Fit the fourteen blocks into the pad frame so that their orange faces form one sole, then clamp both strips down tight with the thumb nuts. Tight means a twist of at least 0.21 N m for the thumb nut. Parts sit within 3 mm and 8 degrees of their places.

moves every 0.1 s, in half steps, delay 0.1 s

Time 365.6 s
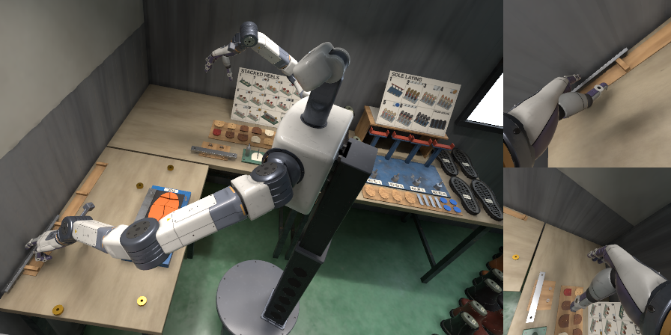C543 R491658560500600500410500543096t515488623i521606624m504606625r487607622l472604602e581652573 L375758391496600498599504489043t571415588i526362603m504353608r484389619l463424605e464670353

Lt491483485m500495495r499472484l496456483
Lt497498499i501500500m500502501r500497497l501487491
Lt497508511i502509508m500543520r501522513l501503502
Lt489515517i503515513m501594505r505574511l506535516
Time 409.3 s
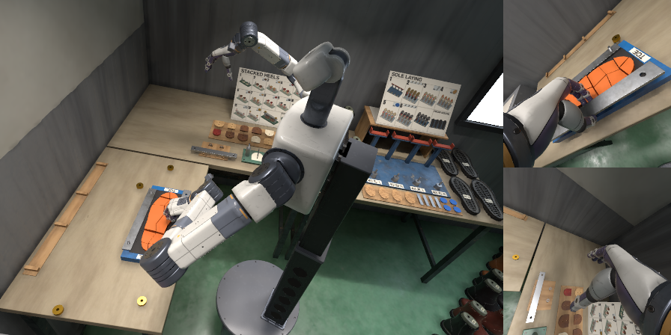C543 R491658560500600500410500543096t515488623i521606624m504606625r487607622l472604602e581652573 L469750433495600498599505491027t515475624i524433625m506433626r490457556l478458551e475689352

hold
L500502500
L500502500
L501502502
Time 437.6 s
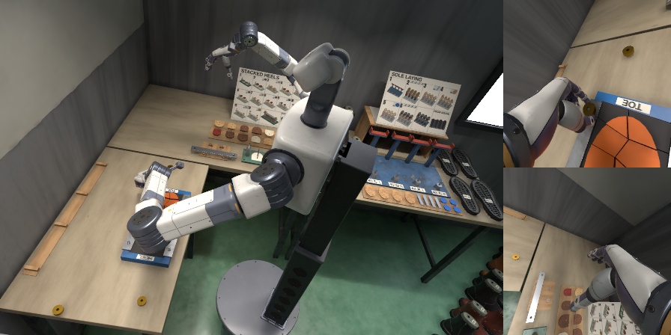C543 R491658560500600500410500543096t515488623i521606624m504606625r487607622l472604602e581652573 L435753468500600501567500426013t513473624i517435625m507455569r490458562l478459556e463680370

Lt495488498i505511497
Lt496487498i504512497
Lt497486498i502512497
Lt499486499i501512497
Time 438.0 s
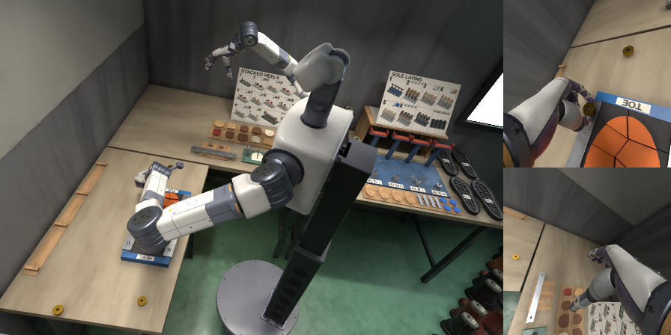C543 R491658560500600500410500543096t515488623i521606624m504606625r487607622l472604602e581652573 L435753468500600501567500426008t503470624i526439625m507455569r490458562l478459556e463680370

hold
Lt496499500i504500500
Lt495502500i505497500
Lt497504500i503496500
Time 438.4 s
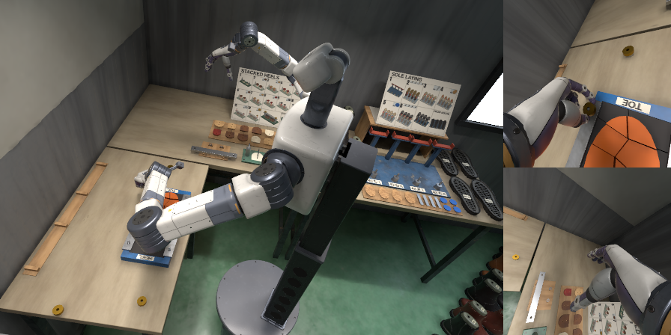C543 R491658560500600500410500543096t515488623i521606624m504606625r487607622l472604602e581652573 L435753468500600501567500426006t498468624i531440625m507455569r490458562l478459556e463680370

Lt503507500i497494500
Lt511509500i490492500
Lt515508500i485493500
Lt513504500i487497500
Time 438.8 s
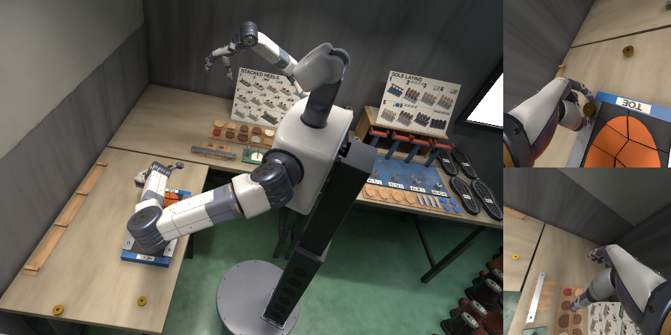C543 R491658560500600500410500543096t515488623i521606624m504606625r487607622l472604602e581652573 L435753468500600501567500426019t507477624i522431625m507455569r490458562l478459556e463680370

Lt508498499i493503499
Lt504491499i499509499
Lt502487498i501512498
Lt498490498i501511498
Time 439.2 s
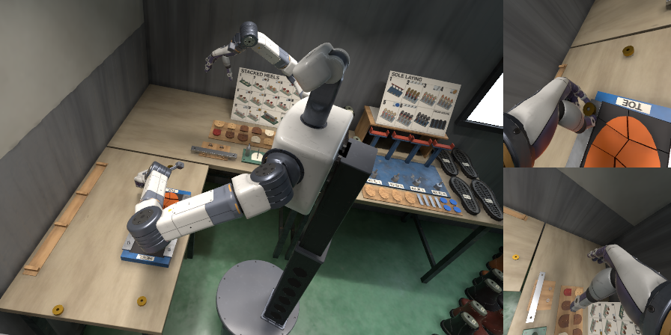C543 R491658560500600500410500543096t515488623i521606624m504606625r487607622l472604602e581652573 L435753468500600501567500426014t515474624i516435625m507455569r490458562l478459556e463680370

Lt498490498i502510498
Lt497490498i503510498
Lt496489498i504510497
Lt495488498i505511497
Lt496487498i505512497
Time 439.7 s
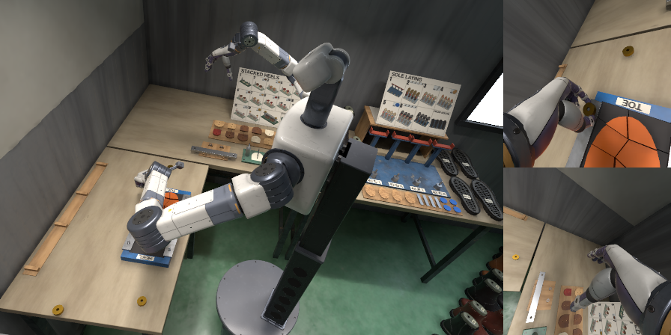C543 R491658560500600500410500543096t515488623i521606624m504606625r487607622l472604602e581652573 L435753468500600501567500426013t510473624i519436625m507455569r490458562l478459556e462680370

Lt497486498i504512497
Lt498486498i502513497
Lt500486498
Lt496498500i503502500
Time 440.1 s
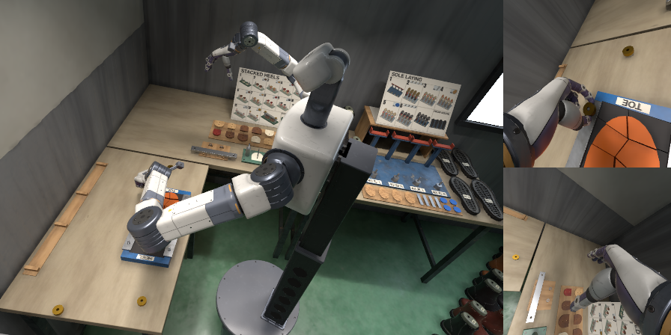C543 R491658560500600500410500543096t515488623i521606624m504606625r487607622l472604602e581652573 L435753468500600501567500426006t502469624i528440625m507455569r490458562l478459556e463680370

Lt495501500i504498500
Lt495502500i504497500
Lt500505500i500495500
Lt508508500i493492500
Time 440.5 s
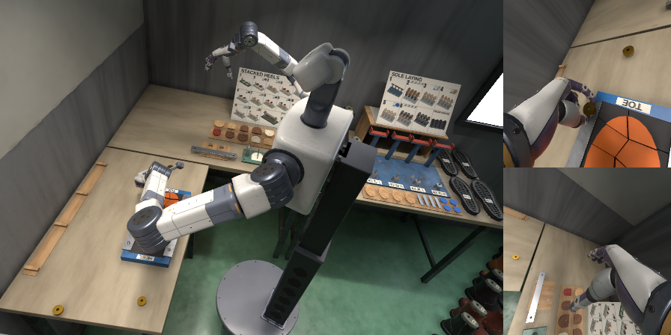C543 R491658560500600500410500543096t515488623i521606624m504606625r487607622l472604602e581652573 L435753468500600501567500426008t496470624i533439625m507455569r490458562l478459556e463680370

Lt515508500i486492500
Lt515506500i485494500
Lt510500500i491500500
Lt505493499i497507499
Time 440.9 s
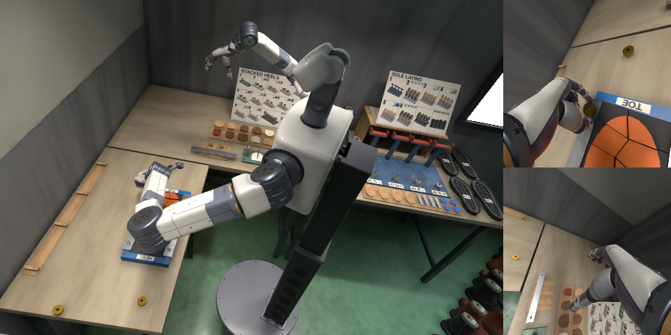C543 R491658560500600500410500543096t515488623i521606624m504606625r487607622l472604602e581652573 L435753468500600501567500426021t512478624i517430625m507455569r490458562l478459556e463680370

Lt502488498i500512498
Lt499489498i501512498
Lt498490498
Lt498490498i503510497
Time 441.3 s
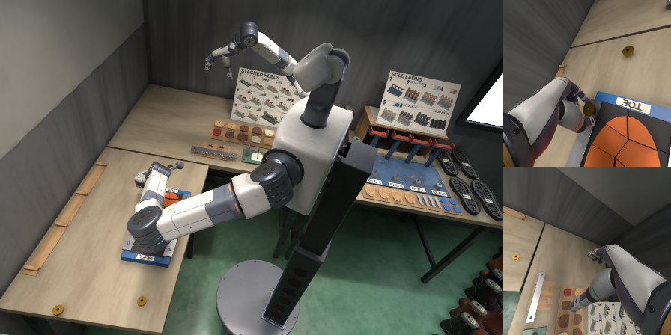C543 R491658560500600500410500543096t515488623i521606624m504606625r487607622l472604602e581652573 L435753468500600501567500426014t513474624i516435625m507455569r490458562l478459556e462680370

Lt497489498i504511497
Lt496488498i505511497
Lt496487498i505512497
Lt496486498i504513497
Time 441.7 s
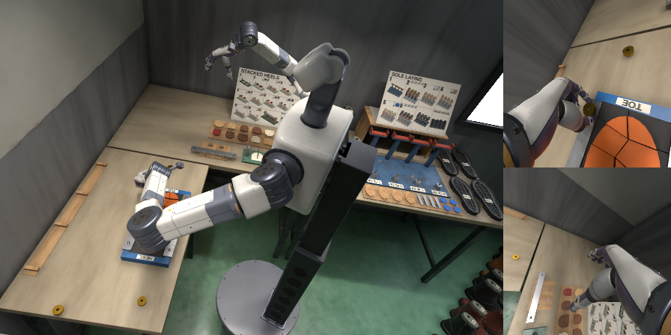C543 R491658560500600500410500543096t515488623i521606624m504606625r487607622l472604602e581652573 L435753468500600501567500426013t509473624i521436625m507455569r490458562l478459556e463680370

Lt497485498i502513497
Li500513497
Lt496496500i503503500
Lt496499500i504500500
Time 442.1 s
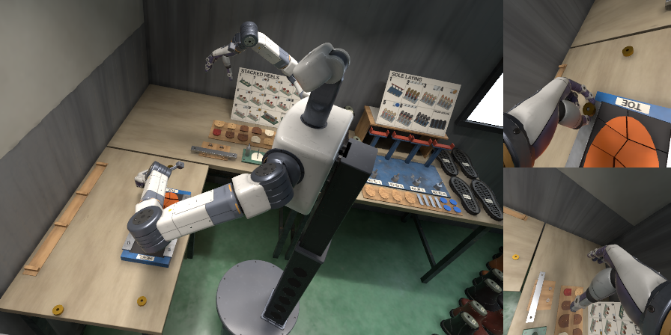C543 R491658560500600500410500543096t515488623i521606624m504606625r487607622l472604602e581652573 L436753468500600501567500426006t501469624i529441625m507455569r490458562l478459556e463680370

Lt495501500i504498500
Lt498503500i502496500
Lt505507500i496493500
Lt512508500i488492500
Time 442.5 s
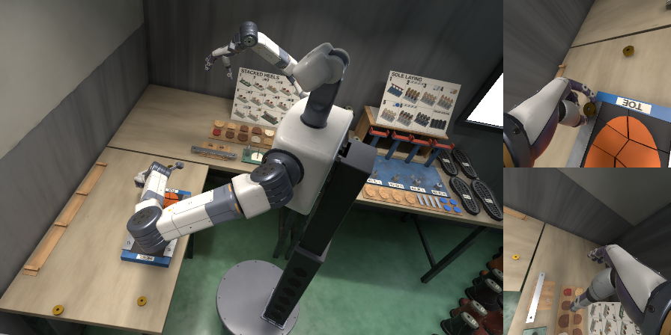C543 R491658560500600500410500543096t515488623i521606624m504606625r487607622l472604602e581652573 L435753468500600501567500426011t498472624i531436625m507455569r490458562l478459556e463680370

Lt516507500i485493500
Lt512503499i488498499
Lt506497499i494504499
Lt503490498i499510498
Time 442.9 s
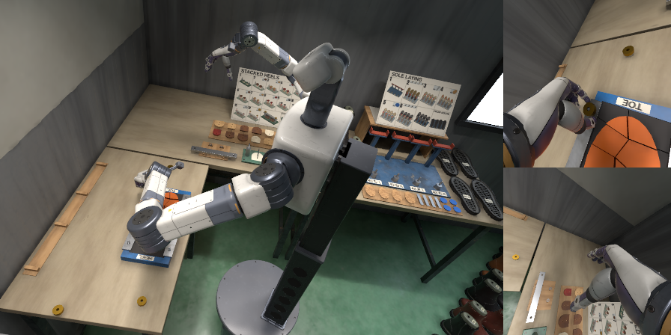C543 R491658560500600500410500543096t515488623i521606624m504606625r487607622l472604602e581652573 L435753468500600501567500426019t514477624i515432625m507455569r490458562l478459556e463680370

Lt502488498i501512498
Lt499489498i502511498
Lt498490498
Lt497489498i504511497
Lt496488498i505512497
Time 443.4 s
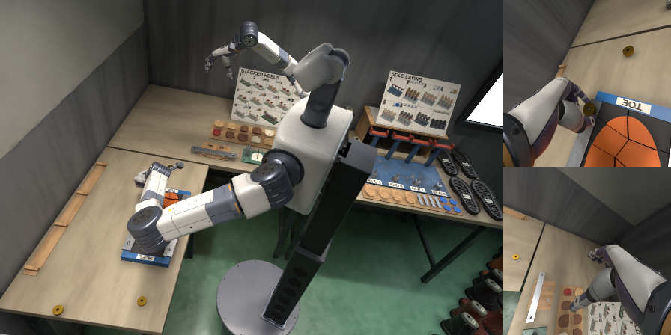C543 R491658560500600500410500543096t515488623i521606624m504606625r487607622l472604602e581652573 L435753468500600501567500426015t513474624i516434625m507455569r490458562l478459556e463680370

Lt495487498i505512497
Lt496487498i504513497
Lt498486498i503513497
Lt499486499i501513497
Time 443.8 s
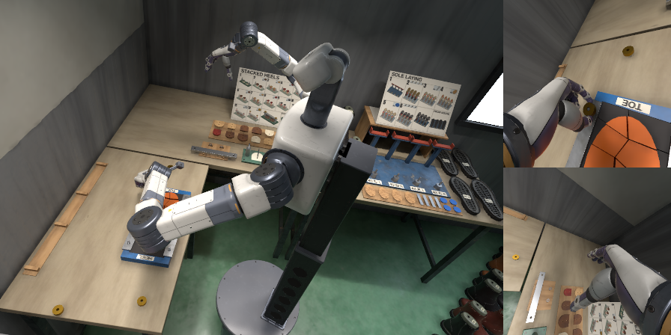C543 R491658560500600500410500543096t515488623i521606624m504606625r487607622l472604602e581652573 L435753468500600501567500426009t504471624i525438625m507455569r490458562l478459556e463680370

Li499512497
Lt497499500i503501500
Lt496502500i505497500
Lt497503500
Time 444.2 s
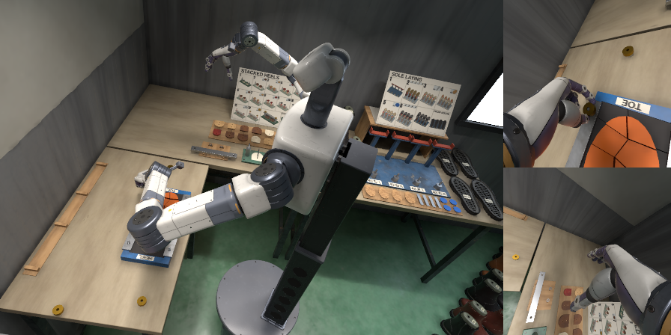C543 R491658560500600500410500543096t515488623i521606624m504606625r487607622l472604602e581652573 L435753468500600501567500426005t499468624i530441625m507455569r490458562l478459556e462680370

Lt501506500i498494500
Lt509509500i491492500
Lt515509500i486492500
Lt514506500i486495500
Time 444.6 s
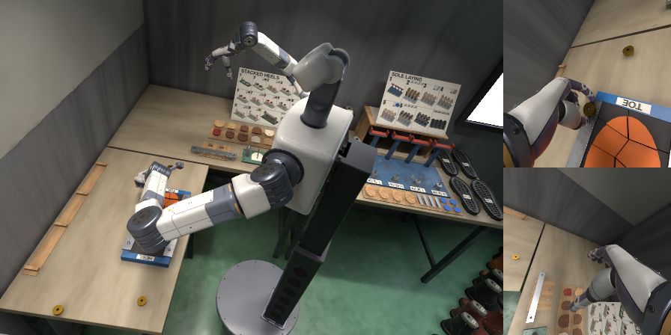C543 R491658560500600500410500543096t515488623i521606624m504606625r487607622l472604602e581652573 L435753468500600501567500426016t503475624i526433625m507455569r490458562l478459556e463680370

Lt509499499i492502499
Lt504492499i497508499
Lt502487498i501512498
Lt498489498i501511498
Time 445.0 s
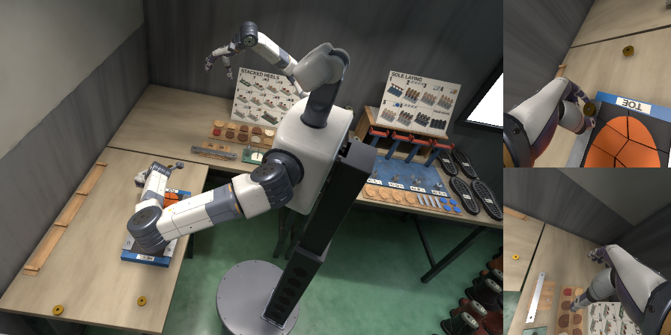C543 R491658560500600500410500543096t515488623i521606624m504606625r487607622l472604602e581652573 L435753468500600501567500426015t515474624i515434625m507455569r490458562l478459556e463680370

Li502510498
Lt497491498i503510497
Lt496490498i504510497
Lt496489498i505511497
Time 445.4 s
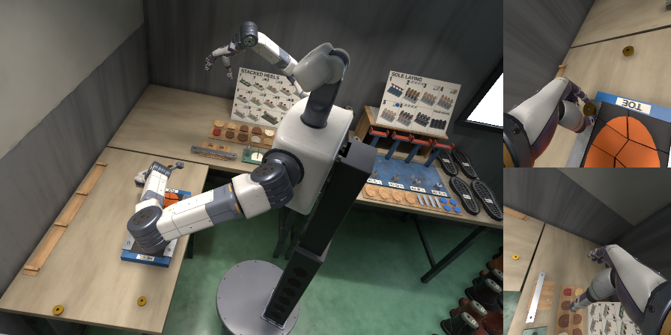C543 R491658560500600500410500543096t515488623i521606624m504606625r487607622l472604602e581652573 L435753468500600501567500426013t512473624i517435625m507455569r490458562l478459556e463680370

Lt496488498i505511497
Lt497487499i504512498
Lt498487499i502512497
Lt499487499i500512497
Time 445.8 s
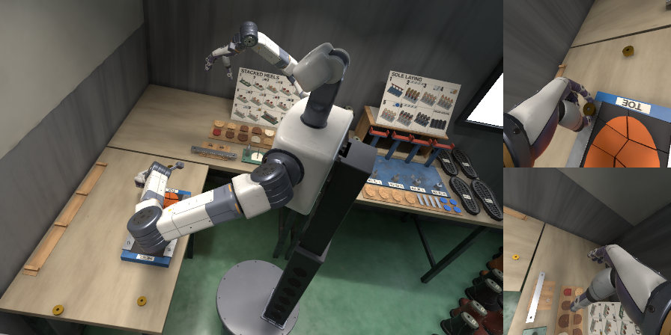C543 R491658560500600500410500543096t515488623i521606624m504606625r487607622l472604602e581652573 L435753468500600501567500426008t504470624i526439625m507455569r490458562l478459556e463680370

Lt496498500i503502500
Lt495501500i504499500
Lt495503500i504497500
L500502500t499504500i501495500
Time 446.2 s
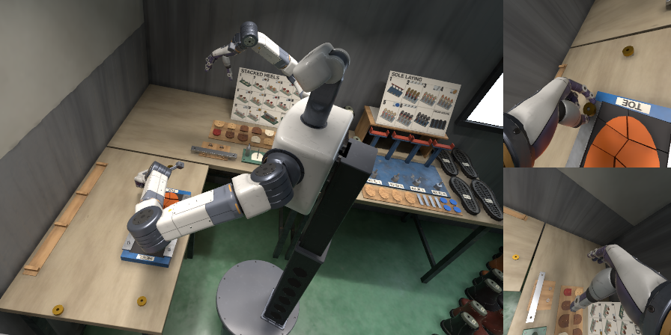C543 R491658560500600500410500543096t515488623i521606624m504606625r487607622l472604602e581652573 L435753468500600501567500426006t497469624i531441625m507455569r490458562l478459556e462680370

Lt506507500i494492500
Lt514508500i488492500
Lt516507500i485494500
Lt512502500i490499500
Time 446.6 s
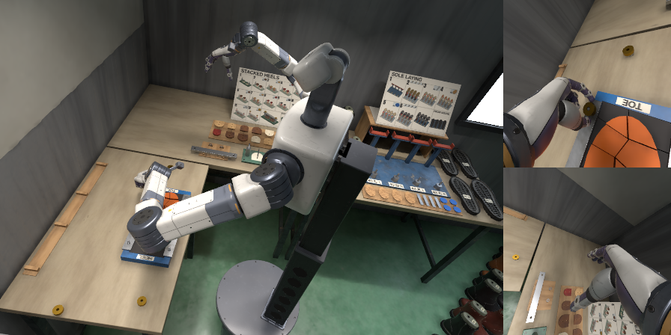C543 R491658560500600500410500543096t515488623i521606624m504606625r487607622l472604602e581652573 L435753468500600501567500426018t507476624i523431625m507455569r490458562l478459556e463680370

Lt505495499i495506499
Lt502489498i499511498
Lt501488498i501512498
Lt498491498i502510498
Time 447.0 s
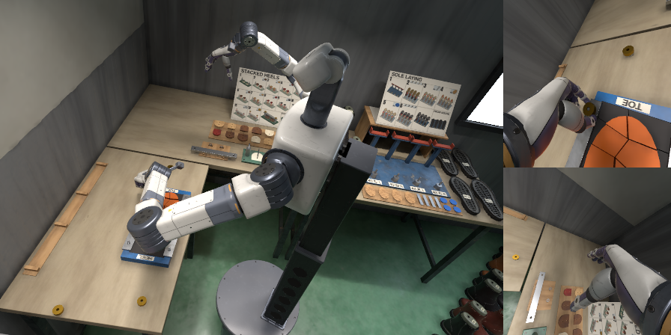C543 R491658560500600500410500543096t515488623i521606624m504606625r487607622l472604602e581652573 L435753468500600501567500426014t515474624i515435624m507455569r490458562l478459556e463680370

Lt498491498i503510498
Lt497490498i504510497
Lt496490498i504510497
Lt496489498i504511497
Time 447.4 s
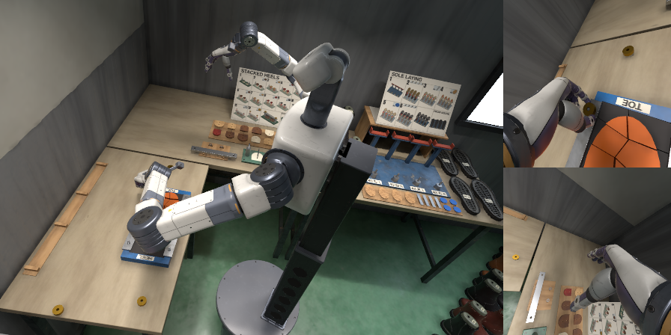C543 R491658560500600500410500543096t515488623i521606624m504606625r487607622l472604602e581652573 L435753468500600501567500426013t512473624i519436625m507455569r490458562l478459556e463680370

Lt497488498i504511497
Lt497487498i503512497
hold
Lt500488498i499511497
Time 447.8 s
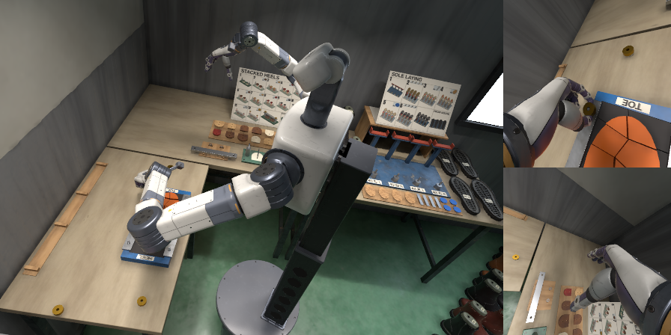C543 R491658560500600500410500543096t515488623i521606624m504606625r487607622l472604602e581652573 L435753468500600501567500426009t504470624i526439625m507455569r490458562l478459556e463680370

Lt496500500i503500500
Lt495503500i505497500
Lt497504500i503496500
Lt503506500i498494500
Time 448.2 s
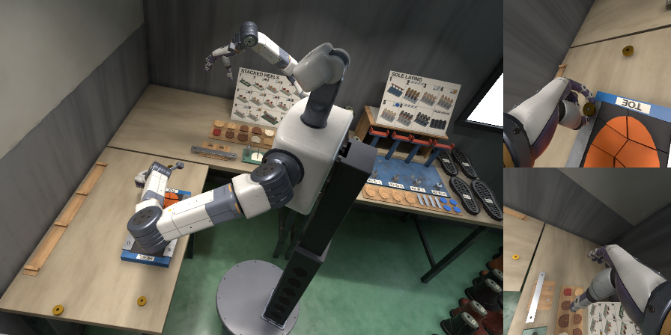C543 R491658560500600500410500543096t515488623i521606624m504606625r487607622l472604602e581652573 L435753468500600501567500426010t499471624i530438625m507455569r490458562l478459556e463680370

Lt510507500i491493500
Lt514506500i487494500
Lt512503500i489498500
Lt507497500i494504500
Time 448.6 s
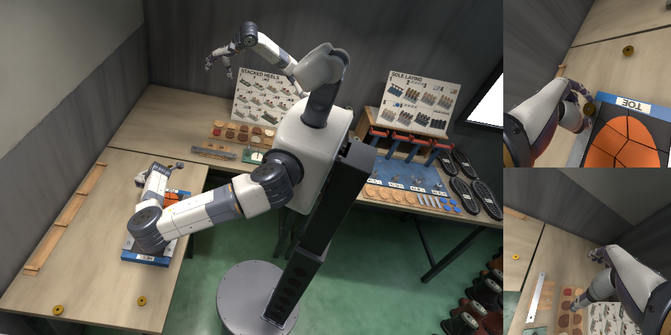C543 R491658560500600500410500543096t515488623i521606624m504606625r487607622l472604602e581652573 L435753468500600501567500426020t508478624i522430625m507455569r490458562l478459556e463680370

Lt503491499i498510499
Lt501487498i500512498
Lt498490498i501510497
hold
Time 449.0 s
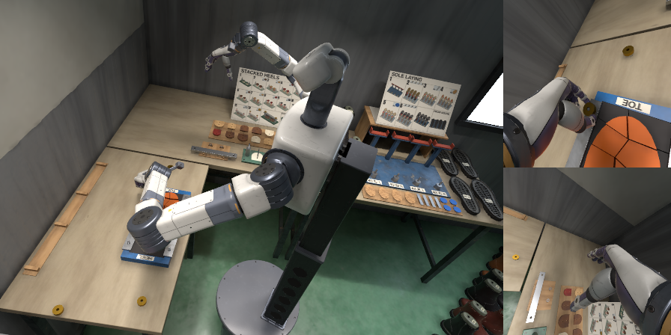C543 R491658560500600500410500543096t515488623i521606624m504606625r487607622l472604602e581652573 L435753468500600501567500426013t514473624i515435624m507455569r490458562l478459556e463680370

hold
Li502509498
Lt498491498i503510498
hold
hold
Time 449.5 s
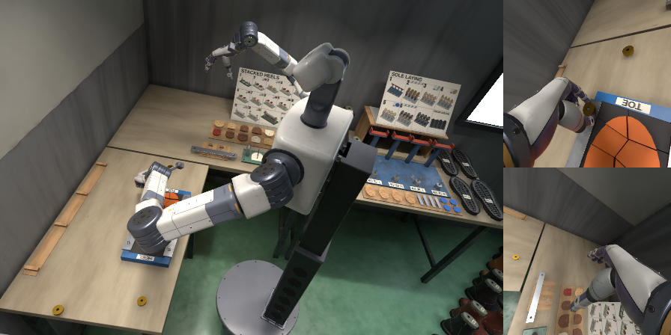C543 R491658560500600500410500543096t515488623i521606624m504606625r487607622l472604602e581652573 L435753468500600501567500426013t512473624i517435625m507455569r490458562l478459556e463680370

Lt499490498i502510497
Lt499490498
Lt499501500i501499500
Lt499505500i501495500
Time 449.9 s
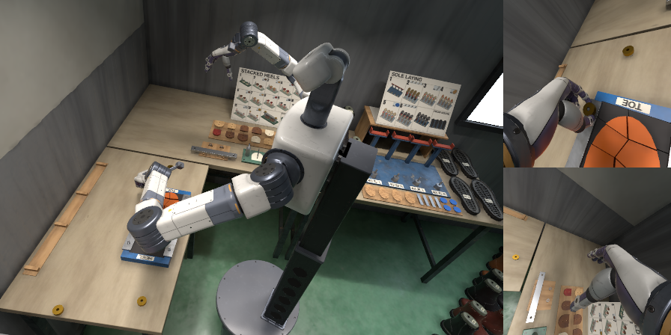C543 R491658560500600500410500543096t515488623i521606624m504606625r487607622l472604602e581652573 L435753468500600501567500426013t511473624i519435625m507455569r490458562l478459556e463680370

Lt499505500i501495500
Lt500504500i500496500
Lt502502500i498498500
Lt504501500i496499500
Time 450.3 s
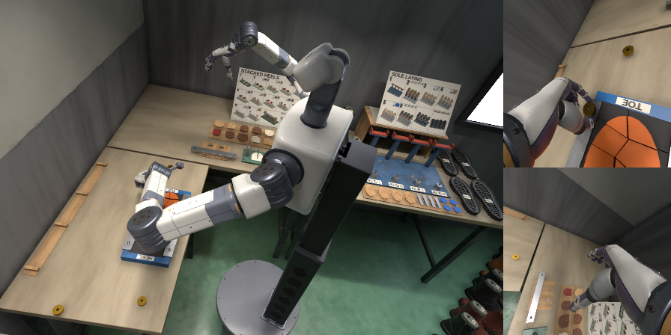C543 R491658560500600500410500543096t515488623i521606624m504606625r487607622l472604602e581652573 L435753468500600501567500426021t511478624i519430625m507455569r490458562l478459556e463680370

Lt504501500i496500500
Lt503498500i498503500
Lt501493499i499508499
Lt501488499i501512498
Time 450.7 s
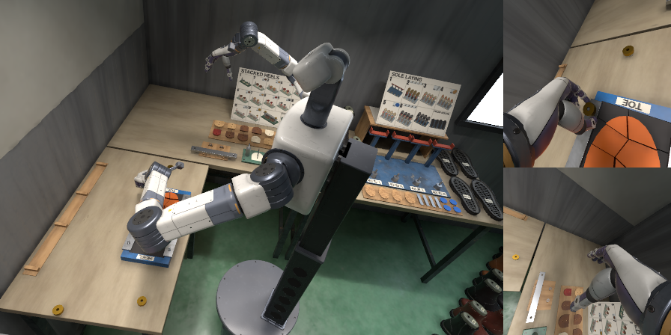C543 R491658560500600500410500543096t515488623i521606624m504606625r487607622l472604602e581652573 L435753468500600501567500426020t515478624i516431625m507455569r490458562l478459556e463680370

Lt498488498i501512497
hold
hold
Li502510498
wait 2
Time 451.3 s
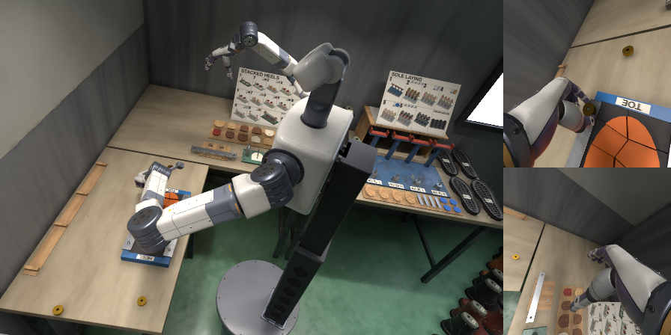C543 R491658560500600500410500543096t515488623i521606624m504606625r487607622l472604602e581652573 L435753468500600501567500426014t514474624i516435625m507455569r490458562l478459556e463680370

hold
Lt499491498
hold
Lt501491498
Lt501495499i501505498
Lt500502500i501498499
Lt499505500i501495500
Li500496500
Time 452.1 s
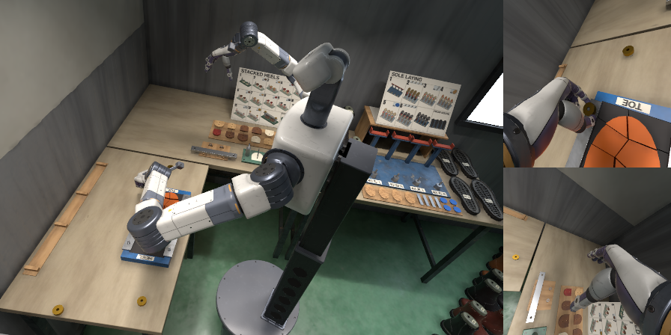C543 R491658560500600500410500543096t515488623i521606624m504606625r487607622l472604602e581652573 L435753468500600501567500426016t514475624i517433625m507455569r490458562l478459556e463680370

Lt500503500i499497500
Lt501502500
Li498500500
Lt500499500i500500501
Lt501499501i500499501m500501503r500500502l500501501
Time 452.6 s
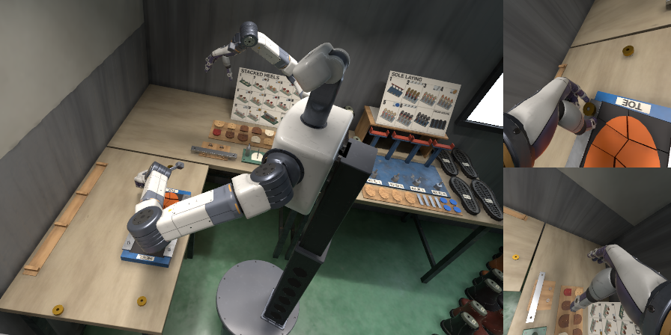C543 R491658560500600500410500543096t515488623i521606624m504606625r487607622l472604602e581652573 L435753468500600501567500426022t514479624i515429625m507455569r490458562l478459556e463680370

Li500499500m500502505r500502504l500500501
Lt501499500i499501500l501502503
Lt500494500i499505500
Lt500494500
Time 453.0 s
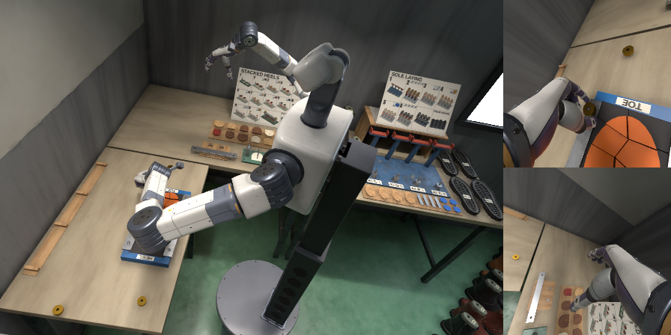C543 R491658560500600500410500543096t515488623i521606624m504606625r487607622l472604602e581652573 L435753468500600501567500426018t515477624i515430626m507457574r490460566l479461559e463680370

Lt500495500i500506500
Lt500501500i500506500
Lt501496499i501503499
Lt501491498i501507498m500500499r500499498l500499499
Lt501491498i501505498m500500497r500500497l501500497
Ll501500497
